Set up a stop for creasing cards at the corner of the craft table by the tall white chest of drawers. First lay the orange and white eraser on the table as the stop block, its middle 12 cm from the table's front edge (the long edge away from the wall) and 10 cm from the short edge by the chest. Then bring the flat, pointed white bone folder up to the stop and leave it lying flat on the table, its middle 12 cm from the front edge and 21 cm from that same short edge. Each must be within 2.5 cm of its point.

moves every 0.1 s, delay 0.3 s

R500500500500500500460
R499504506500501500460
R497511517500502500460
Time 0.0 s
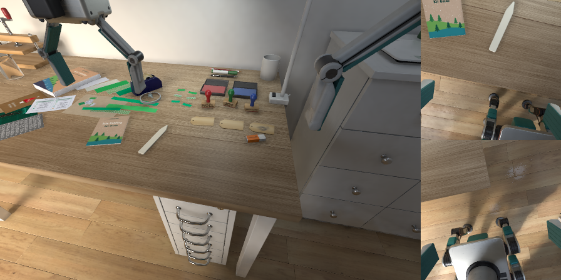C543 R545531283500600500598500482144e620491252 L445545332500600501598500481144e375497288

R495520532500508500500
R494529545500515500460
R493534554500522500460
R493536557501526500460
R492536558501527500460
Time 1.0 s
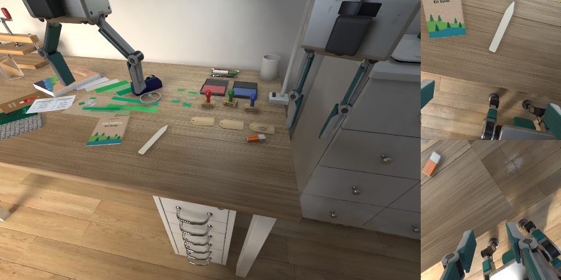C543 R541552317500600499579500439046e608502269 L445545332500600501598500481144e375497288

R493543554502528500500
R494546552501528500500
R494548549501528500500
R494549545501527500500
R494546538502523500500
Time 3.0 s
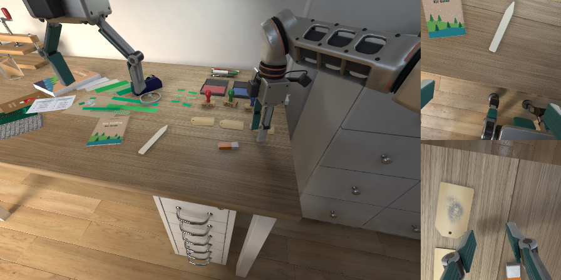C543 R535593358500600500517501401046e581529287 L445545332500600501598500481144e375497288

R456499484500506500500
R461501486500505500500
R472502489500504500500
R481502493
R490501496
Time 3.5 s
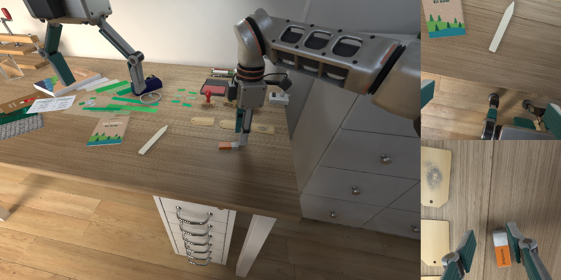C543 R518592352500600500509500400046e574530288 L445545332500600500598500481144e375497289

hold
hold
hold
hold
R500506498
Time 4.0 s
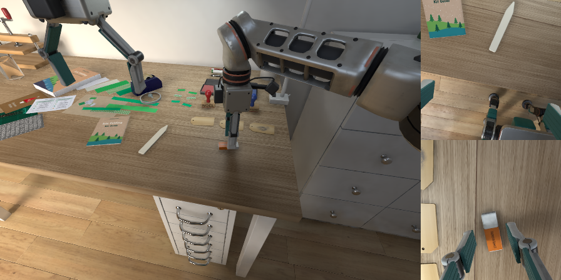C543 R513593350500600501507501400046e571530289 L445545332500600501598500481144e375497289

R499511497
R499514497
R499512498
hold
R500503499
hold
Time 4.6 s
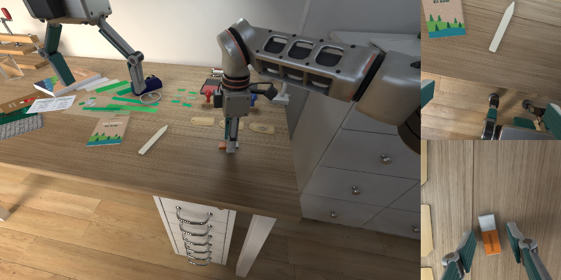C543 R513596349500600500507500400046e572532289 L445545332500600500598500481144e375497289

R500501500500501500464
hold
hold
hold
hold
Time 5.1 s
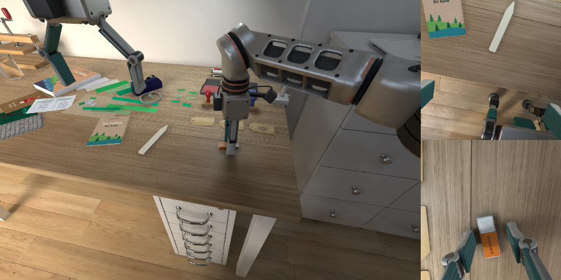C543 R513597348500600501507501400046e572533289 L445545332500600501598500481144e375497289

hold
R500499500
R500492500
R500485500
R500479500
R500479500
R500483500
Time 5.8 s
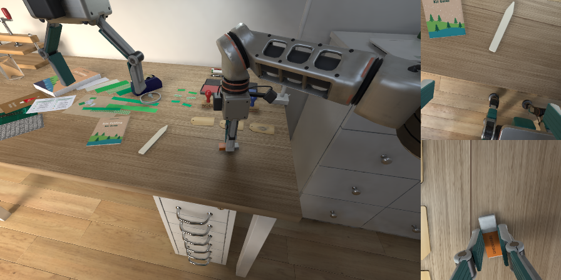C543 R513596348500600501506501400021e572532289 L445545332500600501598500481144e375497288

R500488500
hold
hold
R500499500
hold
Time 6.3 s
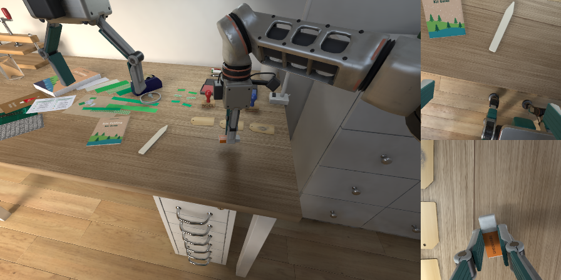C543 R513589349500600501506501400021e571527288 L445545332500600501598500481144e375497289

hold
R506500493500491500500
R512500486500481500500
R518500481500471500500
R518500480499465500500
R518500481499462500500
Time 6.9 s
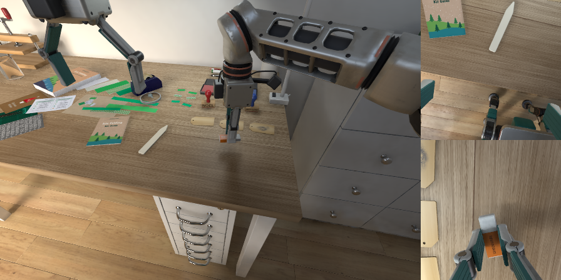C543 R514588347500600501515501401021e575527288 L445545332500600501598500481144e375497288

R517500480499461500500e527496494
R518500480499461500500e528497493
R518499480499461500500
R518500481499461499500
R517502481500461499500
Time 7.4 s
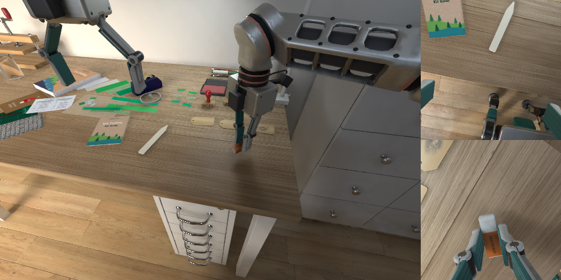C543 R522588338499600501564501424021e588525285 L445545332500600501598500481144e375497289

R516506481500462500500
R515511483499466500500
R513517487499476500500
R509521491499487500500
R505521495
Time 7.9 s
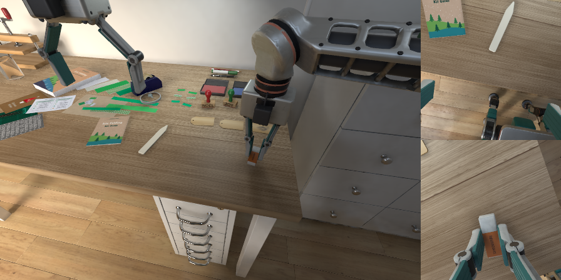C543 R529590330500600501596501470021e598523282 L445545332500600501598500481144e375497289

R502517497
hold
hold
hold
R500502500
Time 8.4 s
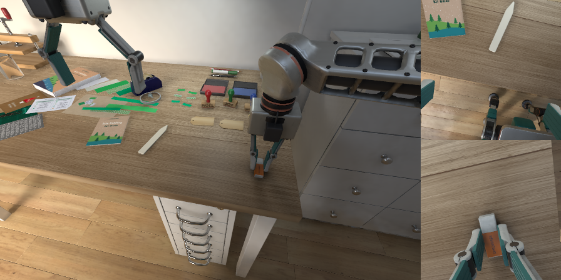C543 R531597328500600500598500482021e601526281 L445545332500600501598500481144e375497288

R500502500500500500525
hold
hold
hold
hold
hold
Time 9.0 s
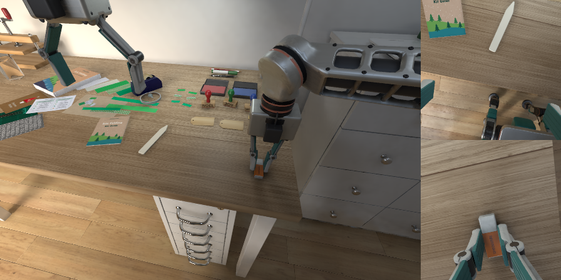C543 R531598328499600500598501482037e601527281 L445545332500600500598500481144e375497289

R500497500 L500501501500500500460
R500489500 L501510506500501500460e501511508
R500478500 L503521513500502500460e502521515
R502469499 L505534521500503500460e505528521
R504466497 L507544528500505500460e507532522
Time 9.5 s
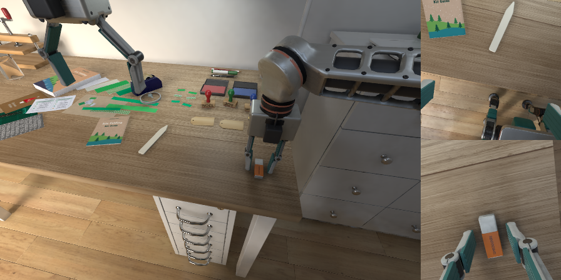C543 R531597328499600500598501482047e601526281 L445545332500600501598500480129e375498289

R508467493 L509551531500507500460
R512470490 L509555532500508500472
R518474484 L508557531501508500500
R524477480 L508558529501508500500
R532478474e532490479 L508556526501507499500
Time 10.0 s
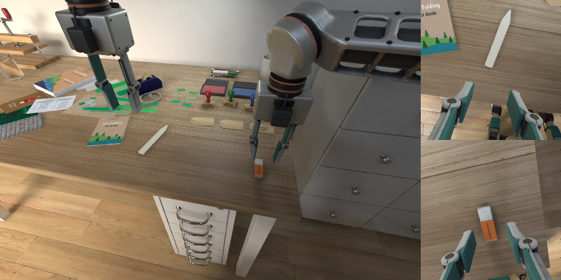C543 R534584326499600500598501481047e604518278 L448564344499600500596500473046e379511299

R536479470 L506554523501507499500
R535482470 L505548519501506499500
R530484474 L504540514501505500500
R522489481 L503529509
R515492487 L502520506
